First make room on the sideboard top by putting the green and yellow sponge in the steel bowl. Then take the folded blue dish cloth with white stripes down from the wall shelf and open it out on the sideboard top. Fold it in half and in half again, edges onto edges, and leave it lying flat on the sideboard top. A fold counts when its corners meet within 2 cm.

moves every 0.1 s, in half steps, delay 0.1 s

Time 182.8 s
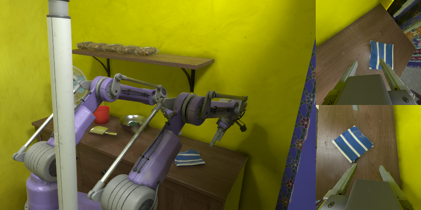C520 R574654530473593526567499574055e527567436 L535655556547584472528456415067e451576492

R421524517506520506500 L531522494453478490500
R422524516506520506482 L533520496453480490493
R421524517506518506500 L531520497453480490500
R422526519504518504489 L530522498453478490495
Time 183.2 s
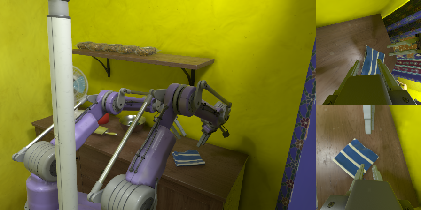C520 R557659533474591534578499563016e519560435 L542659555558566453535427441053e453594500

R427524520503516506500 L530520498458480492500
R432522520503514506500 L527520496466484492500
R444522523503508503500 L521518493480490494500
R455520523 L516518493
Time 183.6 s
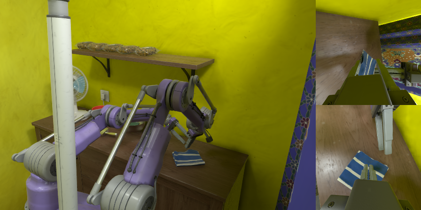C520 R541664538475589539584500554003e514559437 L548664554569548445537412470048e454609503

R461520526 L517518491
R462520524 L516518490
R470522519 L511514491
R479520513 L507508493
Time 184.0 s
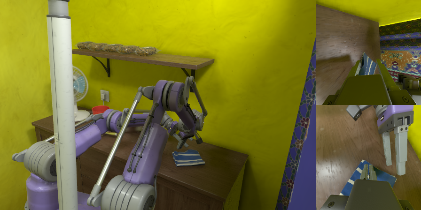C520 R532669543475589539584500554003e512561441 L551668552569547445536412471048e455611502

R490518507 L504504493
R497518503 L503502494
R499518501 L501502496
R499516501 L501502496
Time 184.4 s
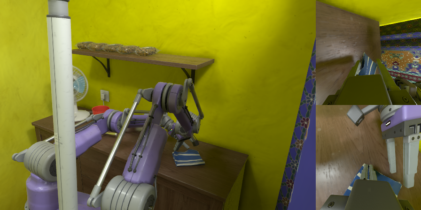C520 R530673544475589539584500554003e512564443 L552669551569547445536412471048e456610502

R499516501 L501502496
R500516500 L501500496
hold
hold
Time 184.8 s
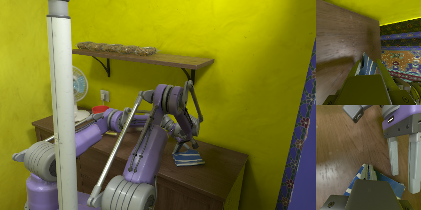C520 R530676545475588539584500554003e512565444 L552669550569547445536412471048e456609501

hold
hold
L501502493
L503504486
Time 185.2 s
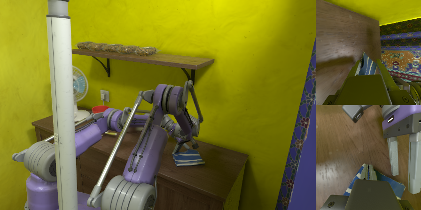C520 R530676545475588540584500554003e512565444 L552669550569547445536412471048e456609501

L504502484
L504500484
L508498486
L513498487
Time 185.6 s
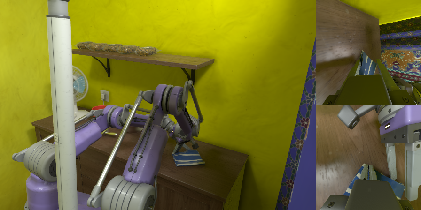C520 R530676545475588540584500554003e512565444 L554669546569547445536412471048e457604500

L514500489
L516500493
L516500496
L513502496
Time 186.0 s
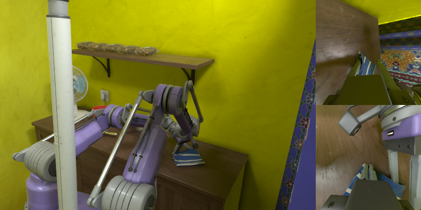C520 R530676545475588540584500554003e512565444 L557669544569547445536412471048e458605499

L508504497
L506504500
L506502503
L508502503
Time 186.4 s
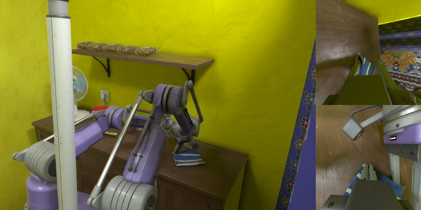C520 R530676545475588540584500554003e512565444 L558669544569547445536412471048e459606499

L510502504
L510502504
L510502501
L510500501
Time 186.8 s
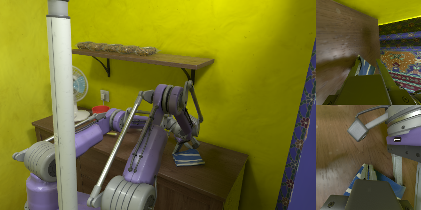C520 R530676545475588540584500554003e512565444 L560670544569547445536412471048e459609499

hold
hold
hold
L500498503
L499496504
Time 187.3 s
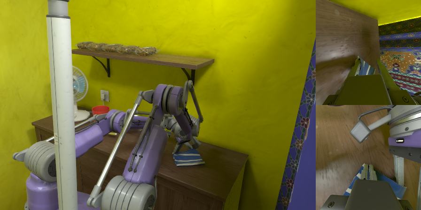C520 R530676545475588540584500554003e512565444 L561669544569547445536412471048e460610499

L496496510
L492498514
L492500517
L492500517
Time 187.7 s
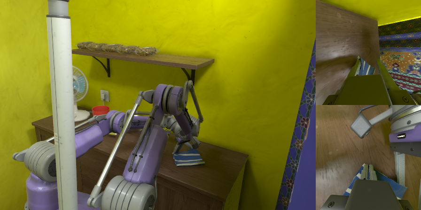C520 R530676545475588540584500554003e512565444 L560669547569547445536412471048e459613500

L487500516
L482498516
L477498517
L477500514
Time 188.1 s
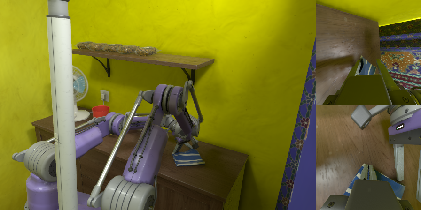C520 R530676545475588540584500554003e512565444 L556668550569547445536412471048e457614501

L486500509
L496500504
hold
hold
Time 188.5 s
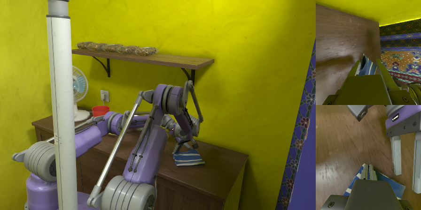C520 R530676545475588540584500554003e512565444 L554668552569547445536412471048e456614502

L496502504521514490500
L492502509544526481500
L492502511551530480500
L493502510551530480500
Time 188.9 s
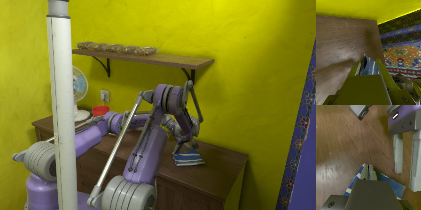C520 R530676545475588540584500554003e512565444 L552668553567552447523417449048e456611501

L493502510551530477500
L492500511551530477500
L490500513552530479500
L492500511552530479500
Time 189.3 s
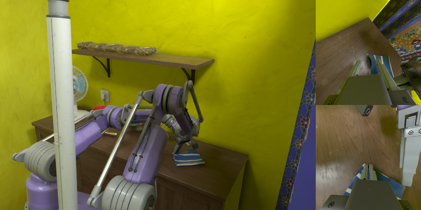C520 R530676545475588540584500554003e512565444 L551668555565561454496442418048e456602500

L494500511552530479500
L493500513551530480500
L493500513551532480500
L494500511548530480500
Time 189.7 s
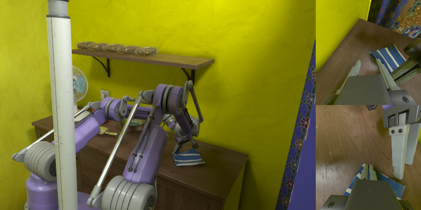C520 R530676545475588540584500554003e512565444 L549668558565567464469480407048e455592498

L497500508530518487500
hold
hold
hold
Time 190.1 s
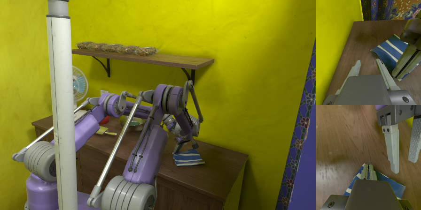C520 R530676545475588540584500554003e512565444 L548668559567568469458500409048e454590498

R501490499
R507476496
R525470489
R545470480
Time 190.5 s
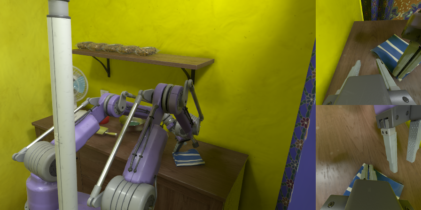C520 R531673544475589539584500554003e513563442 L548668559567568469458500409048e454590498

R562476480499498499500
R569482487494496497500
R565496503489488492500
R558508518484480487500
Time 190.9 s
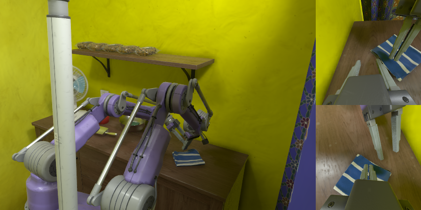C520 R545668541476590536583500556003e517565441 L548668559567568469458500409048e454590498

R548514525483480486500
R541516524484482487500
R524518513490490493500
R509518506
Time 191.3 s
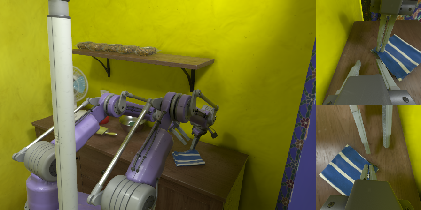C520 R555671546480596522574500567003e521576448 L548668559567568469458500409048e454590498

R501518501
R500518500
R501518501
R501516501
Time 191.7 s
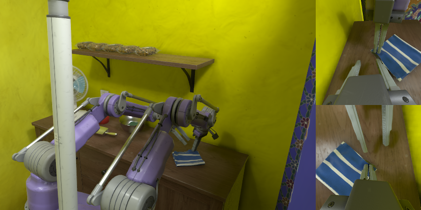C520 R555675546480596521574500567003e521579449 L548668559567568469458500409048e454590498

R501512501
R500502500
R500490500
R500478500500498500506
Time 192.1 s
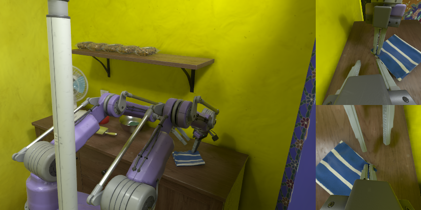C520 R556676546480596521574500567003e521579449 L548668559567568469458500409048e454590498

R506468497
R514464491500498500523
R534462477501494501500
R551458466503490503522
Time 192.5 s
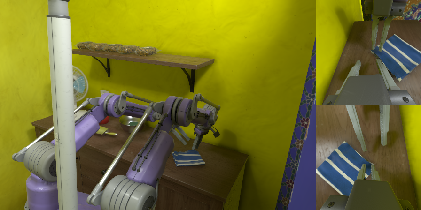C520 R558669545480596521573500569026e522576446 L548668559567568469458500409048e454590498

R561458462503490503500
R562458460501490501522
R559458460501490501500
R559458460503490503522
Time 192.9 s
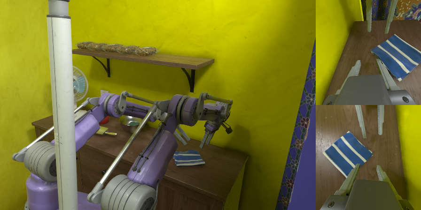C520 R571659536477595521567500574062e528574441 L548668559567568469458500409048e454590498

R562460460503488503500
R556462463501490501500
R534478477501494501500
R510492493
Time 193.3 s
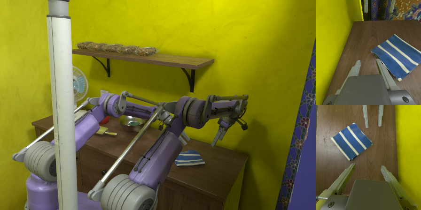C520 R583651528473594520561500579080e533575438 L548668559567568469458500409048e454590498

hold
R499500501
L499500501500500500511
L493494510500506500500
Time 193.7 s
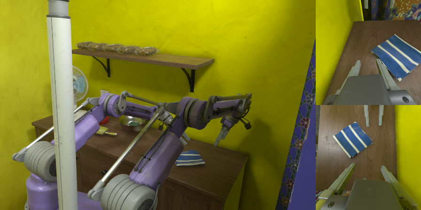C520 R584650528473594521561500579080e533575438 L548668559567568469458500409048e454590498

L487488518501512501522
L485486521501514501500
L485486521500514500510
L486486523500514500500
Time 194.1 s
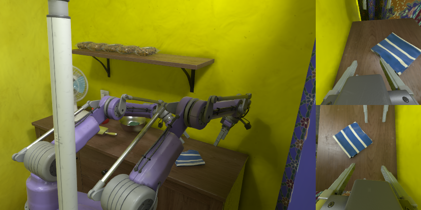C520 R584650528473594521561500579080e533574438 L545666563563568464450500413077e453598501

L486486520500514500500
L492492511
L497498503501502499500
hold
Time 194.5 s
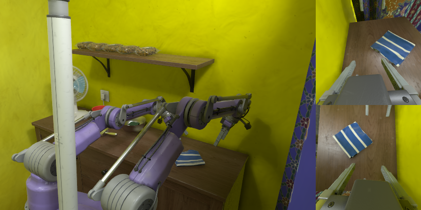C520 R584651528473594521561500579080e533574438 L543664566560569459444500417080e453607503

L500500500500500500500
hold
hold
R460512509506510506482 L503502492487492507495
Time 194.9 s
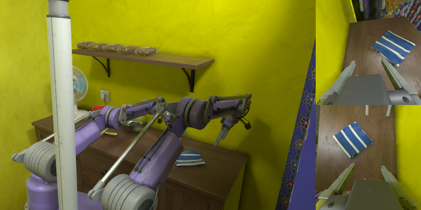C520 R584651528473594521561500579080e533574438 L543663566560569459444500417080e453607503

R422526516511518511463 L506504483476482513489
R407530520516522513500 L506506480472478514500
R407528520516522513460 L506506483470478516494
R408528519514522514466 L506506483470478516500
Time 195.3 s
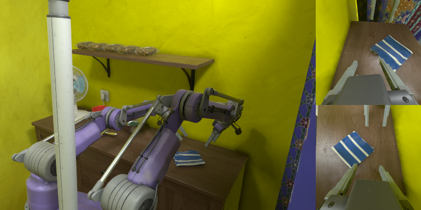C520 R568656531470589533571498570052e525564435 L544665563560566455456481412063e454610503

R410528520514522514464 L506506483470478516494
R411528522514522514500 L506504483472478514500
R414526522514520514491 L508506483470478516497
R432522520510512510500 L510504484462472519500
